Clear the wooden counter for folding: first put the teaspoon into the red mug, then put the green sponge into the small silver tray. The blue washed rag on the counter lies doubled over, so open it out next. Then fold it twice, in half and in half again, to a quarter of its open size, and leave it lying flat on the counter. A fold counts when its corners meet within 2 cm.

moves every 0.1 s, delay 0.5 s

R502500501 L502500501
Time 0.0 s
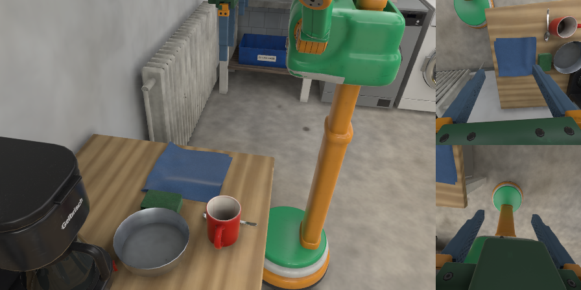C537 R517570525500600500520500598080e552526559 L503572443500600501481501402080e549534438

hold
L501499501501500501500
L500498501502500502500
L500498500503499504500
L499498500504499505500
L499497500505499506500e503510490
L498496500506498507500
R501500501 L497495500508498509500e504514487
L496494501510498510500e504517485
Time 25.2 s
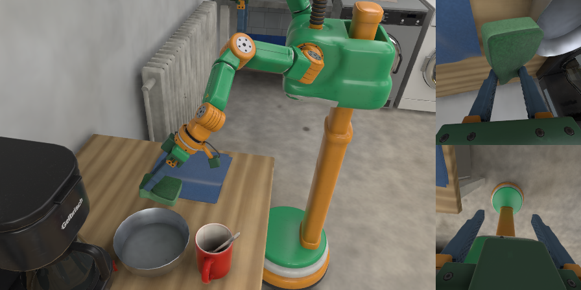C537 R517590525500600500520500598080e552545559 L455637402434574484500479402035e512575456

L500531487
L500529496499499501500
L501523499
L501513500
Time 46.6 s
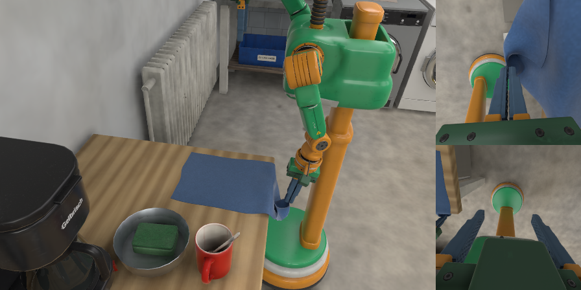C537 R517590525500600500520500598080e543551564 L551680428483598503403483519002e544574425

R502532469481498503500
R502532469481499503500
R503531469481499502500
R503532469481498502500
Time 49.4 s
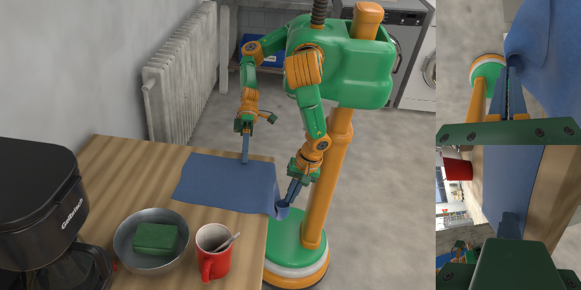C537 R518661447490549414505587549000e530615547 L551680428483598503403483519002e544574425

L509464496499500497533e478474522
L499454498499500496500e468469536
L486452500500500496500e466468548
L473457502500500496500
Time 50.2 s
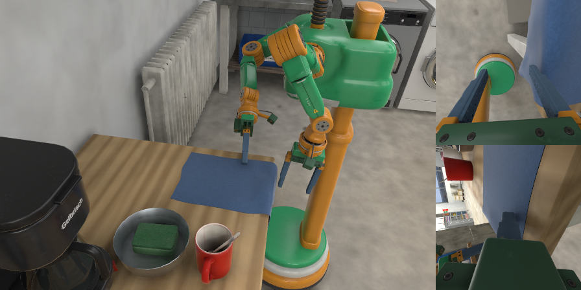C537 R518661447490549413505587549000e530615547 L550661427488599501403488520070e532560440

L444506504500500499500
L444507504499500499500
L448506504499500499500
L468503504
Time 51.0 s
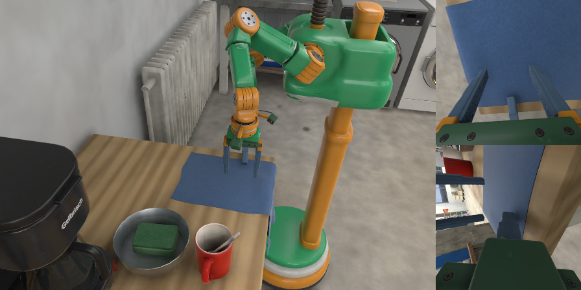C537 R518661447490549413505587549000e530615547 L509655430501600499402501520070e512568473

hold
hold
hold
hold
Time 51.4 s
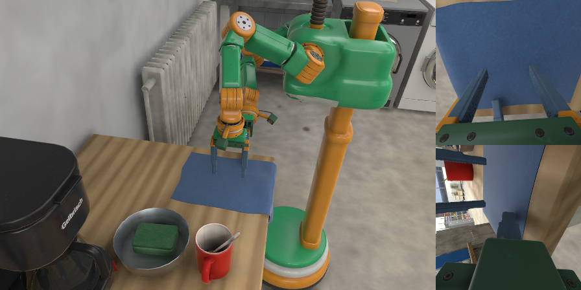C537 R518661447490549413505587549000e530615547 L506655431500600499402500520070e511569474

hold
hold
hold
hold
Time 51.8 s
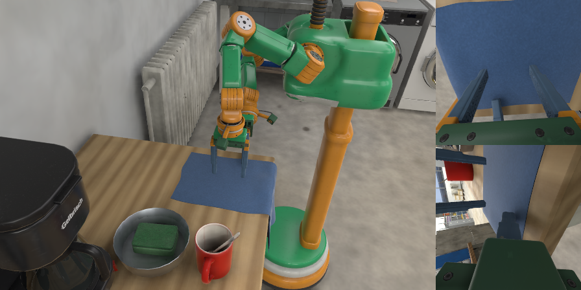C537 R518661447490549413505587549000e530615547 L506655431500600499402500520070e511569474

hold
hold
hold
hold
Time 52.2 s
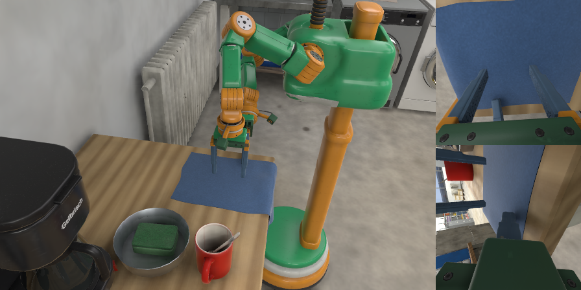C537 R518661447490549413505587549000e530615547 L506655431500600499402500520070e511569474

hold
hold
L501509500
L501519500
L501519500
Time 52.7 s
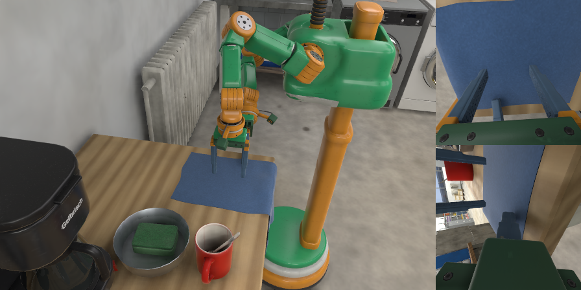C537 R518661447490549413505587549000e530615547 L506655431500600499402500520070e511569474

L501514500500500500500
L501507501
hold
hold
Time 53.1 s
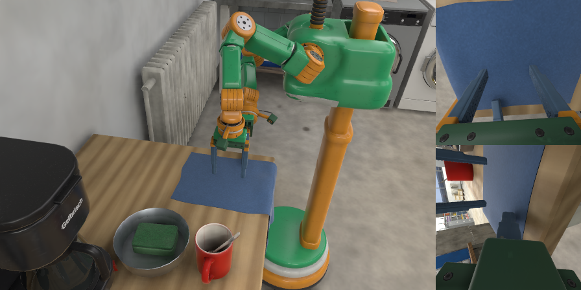C537 R518661447490549413505587549000e530615547 L506660431500600500402500520070e510571472

hold
hold
hold
hold
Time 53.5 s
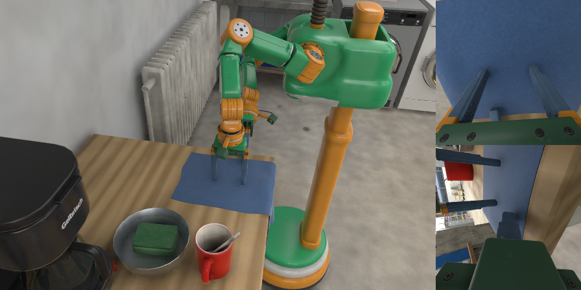C537 R518661447490549413505587549000e530615547 L506662431500600499402500520070e510573471

hold
hold
hold
R501502502
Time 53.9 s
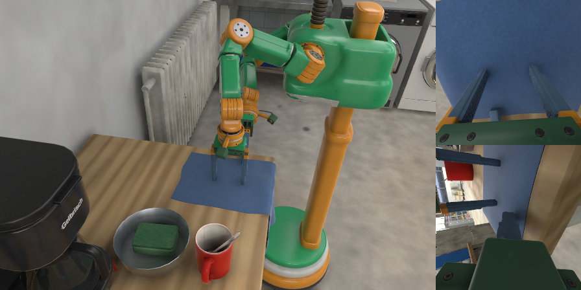C537 R518661447490549413505587549000e530615547 L506662431500600499402500520070e510573471

R505489511500499500500
R509476523498498500500 L498504501
R515481534496496500500 L484504505
R520494541494494500500 L469504510
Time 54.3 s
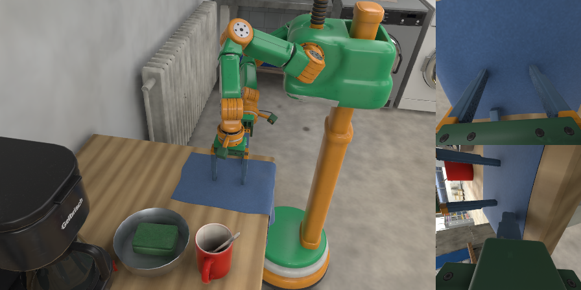C537 R518661447490549413505587549000e530615547 L506662431500600499402500520070e510573471

R522502544492493500500 L461504513
R524508542490493500500 L460504513
R529518532488492500500 L460504513
R531524521488491500500 L461504512
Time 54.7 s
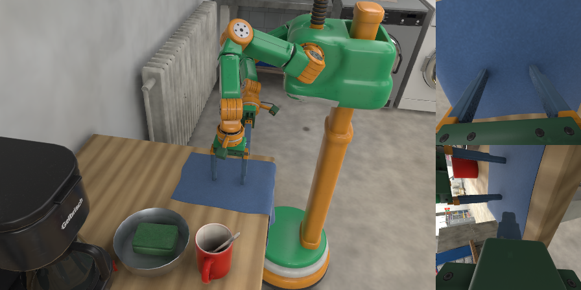C537 R523654458493545411503589545000e528616559 L502662432500600500402500520070e509574472

R520517511492494499500 L462504511
R507507503 L461504512
R501503500 L461504512500500501500
L465501511
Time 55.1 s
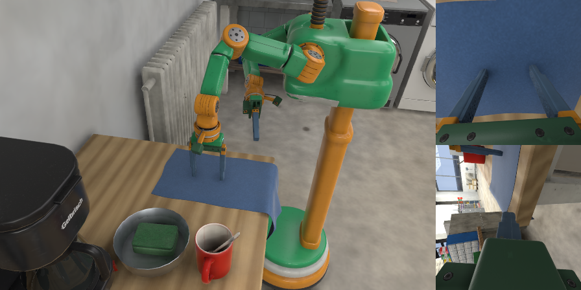C537 R532657473500532405499595532000e535623579 L487662437500600499402500520069e507579476

L486488506
L511476499
L533478496
L547488494e508471516
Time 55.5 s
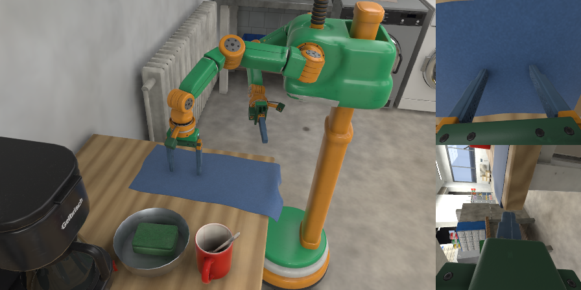C537 R537662476505526403499597525000e537625580 L469662442500600499402500520070e506587474

L553495493500500499500
L552497492
L551497492
L550497492
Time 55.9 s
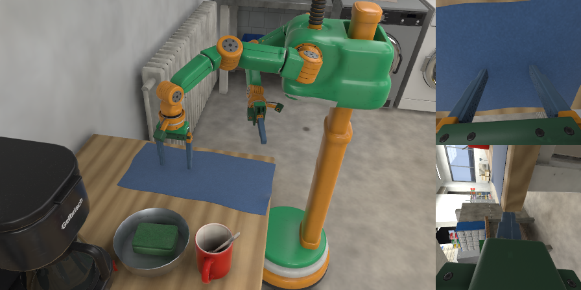C537 R537662476506526404499597526000e537625580 L472656442499600500402499520070e507581477

L551497492
L549497493
L531498496
hold
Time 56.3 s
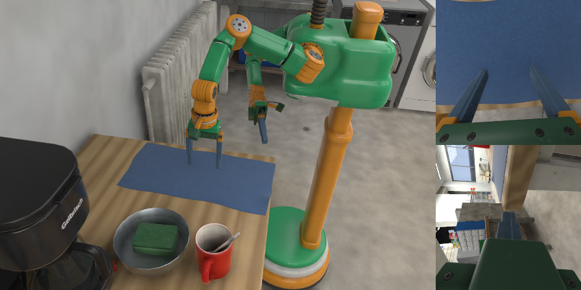C537 R537662476506526404499597526000e537625580 L493654438498600500402498520070e511570480

hold
hold
hold
hold
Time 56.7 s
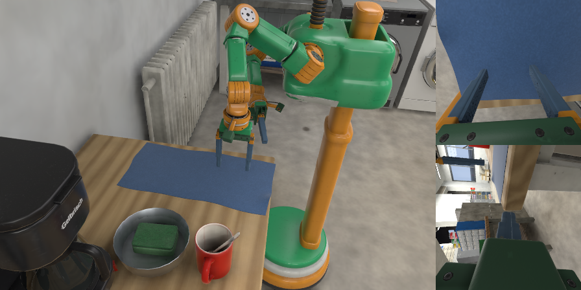C537 R537662476506526404499597526000e537625580 L511653435498600500402498520070e514564477

R503499501 L503499500
L503499501
R502500501
hold
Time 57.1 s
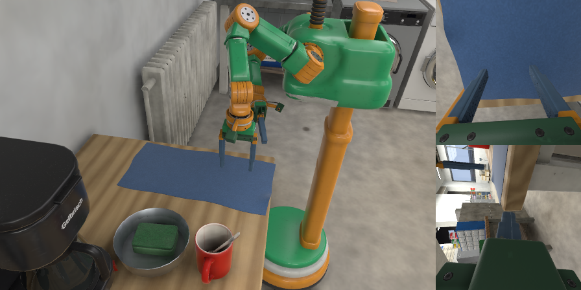C537 R537662476506526404499597526000e537625580 L511653435500600500402500520070e514565477

L501500500
hold
L496504500
L486511499
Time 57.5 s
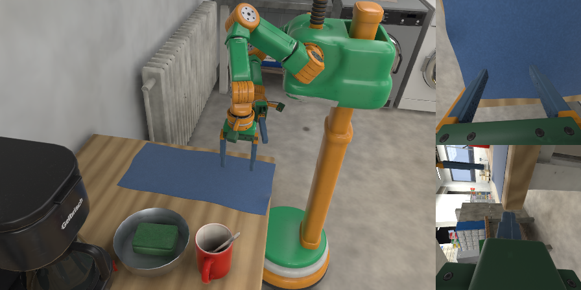C537 R538662476506526404499597526000e537625581 L512653435500600500402500520070e514564477

L479515498
L477516498
L482516499
L492514500
L499509500
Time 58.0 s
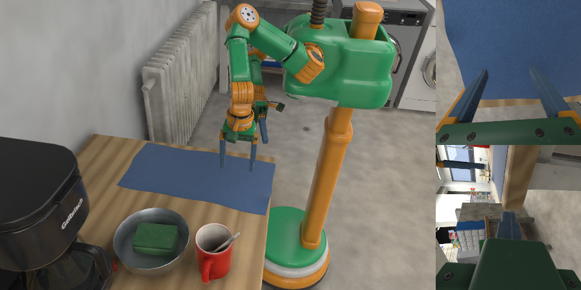C537 R538662476506526404499597526000e537625581 L509655434500600500402500520070e512567476

hold
hold
hold
R500500500500500500540 L505504507500499500500
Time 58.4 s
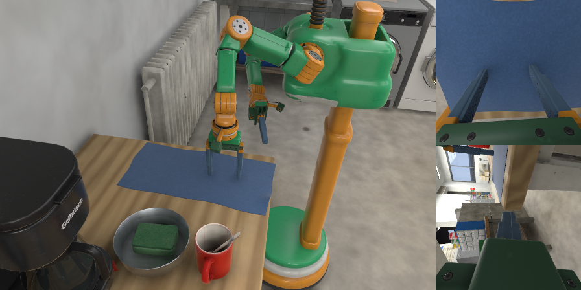C537 R538662476506526404499597526000e537625581 L501662433501600500402501520070e509573475

R500500500500500500540 L510503514500498500500e503494508
R501500500500500501539 L513503518500497500500e504492509
R501500500 L513503518501497500500
R501500500500500500500 L513503518501497500500
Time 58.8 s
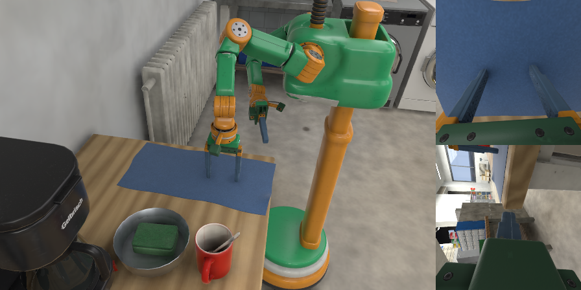C537 R538662476506526404499597526000e537625580 L502662434500600500402500520070e509573474

L513500516
L512486508501499502500
L512472498502500506500
R501501498 L518476489503501511500
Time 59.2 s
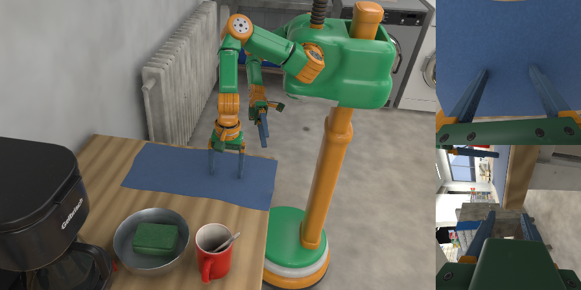C537 R538662476506526404498597526050e537625580 L506662440499600499401500516070e511570479

R502502496 L524490484503501514500
R502502494 L527497481503501515500
R501503494 L527498481503501516500
R500502497 L526497482503501516500
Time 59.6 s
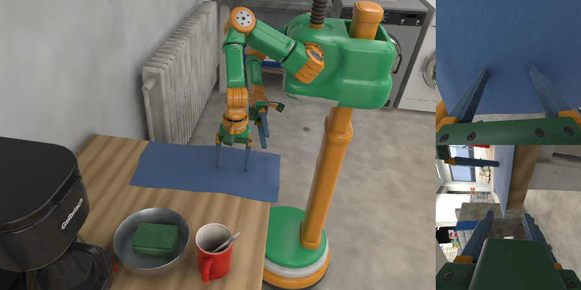C537 R538662476506526404499597526050e537625580 L510658443497600499401497514070e515563481

L526497482502501516500
L527497482502501516500
L527497482502501516500e525522456
L527497481502501516500e519533460
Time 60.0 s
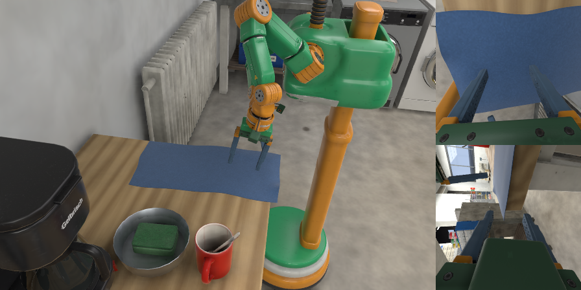C537 R538663474506526404498597526050e537626578 L521653434472596505405471515070e524555458

L526499481502501516500e519541463
L525507485502501516500e523548466
L521518490502501515500e527552472
L514532498501500512500e524552481
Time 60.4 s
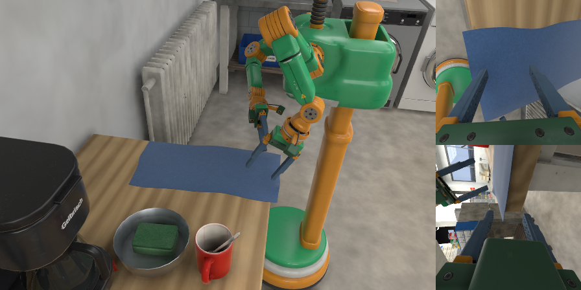C537 R538663474506526404498597526050e537626578 L532652426449585510416448515070e536561437

L506539505501500509500
L503527505
L501510503
L501501501499499499500
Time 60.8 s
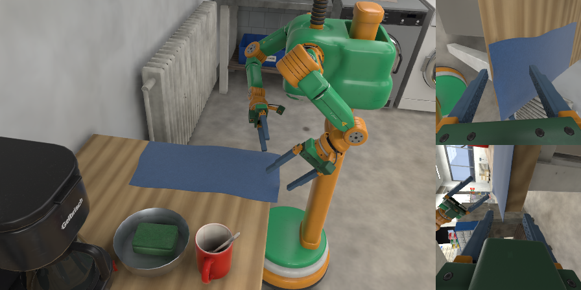C537 R538663473506526404498597526050e537626578 L542655419430570515431429514070e546581422

hold
L501500501
hold
hold
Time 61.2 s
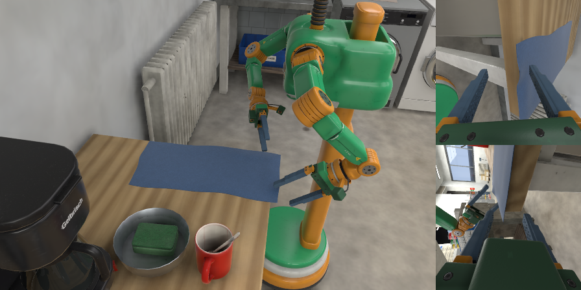C537 R538663473506526404498597526050e537626578 L543666420425564516438423513070e552594419

R500500501 L500500501
L499500501
R500500501
hold
hold
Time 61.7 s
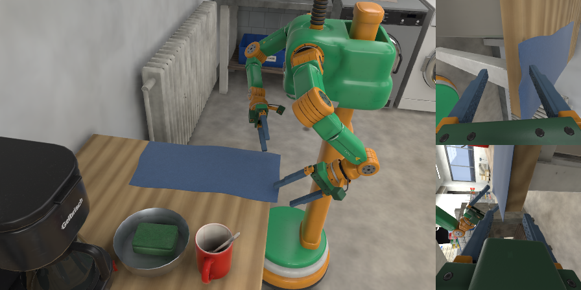C537 R538663473506526404498597526050e537627578 L543666420425564515437423513070e552594419

R501500493 L491499502500500500480
R501500485 L481499503
R501500482 L477500503
R501500482 L479498503e489489503
R501500482 L488487502e488489504
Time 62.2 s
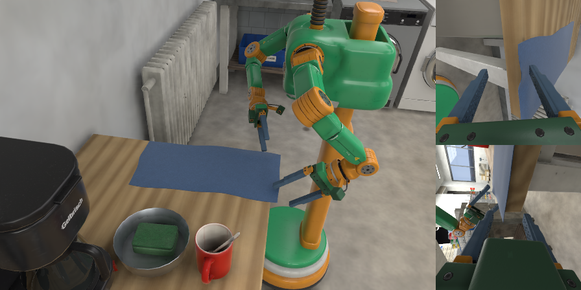C537 R538663474506526404498597526050e537626578 L543666420425564515437423513070e551594419

R501499484 L497478501
R501492490 L500482501
R501486496
R501490499
